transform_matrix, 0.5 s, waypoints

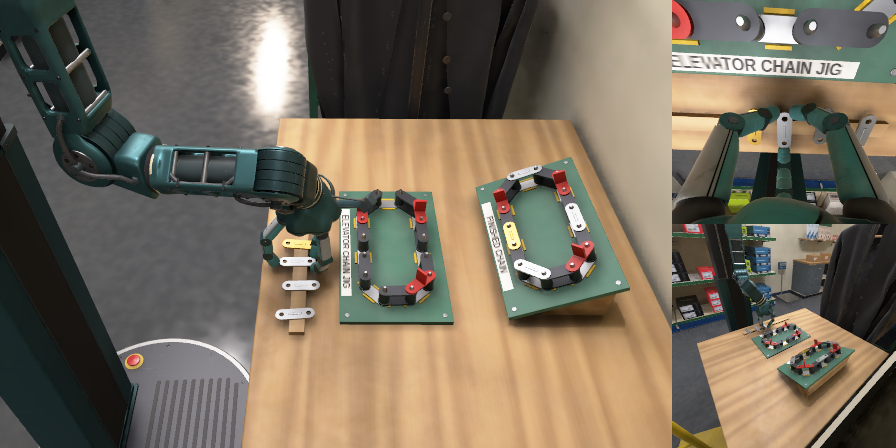R 392 -22 19, 0 0 -100, -50 -87 0, 43, tips 0 -15 153, 14 8 154, -51 29 153. Base. Camera 398 -681 752, 4 71 -70, 100 -5 1
matrix: 0.865 -0.501 0.000 0.392 -0.501 -0.865 -0.001 -0.022 0.001 0.001 -1.000 0.019; gripper: 0.043; thumb: 0.000 -0.015 0.153; index: 0.014 0.008 0.154; middle: -0.051 0.029 0.153
base: 0.000 0.000 0.000

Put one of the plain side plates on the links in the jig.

matrix: 0.865 -0.501 0.001 0.393 -0.501 -0.865 0.000 -0.023 0.001 0.000 -1.000 0.035; gripper: 0.028; thumb: 0.000 -0.012 0.152; index: 0.011 0.006 0.152; middle: -0.048 0.028 0.153
